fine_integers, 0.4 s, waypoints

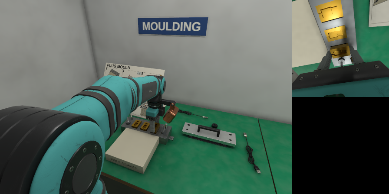R 499 -97 864, 0 0 -100, 94 -33 0, 56. Base. Camera -141 -118 1382, 87 8 -48, 8 -100 -3
49860,-9687,86433,25639,18128,30,5597,0,0,0

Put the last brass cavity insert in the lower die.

49840,-9659,85352,25642,18129,25,4587,-18,3,1
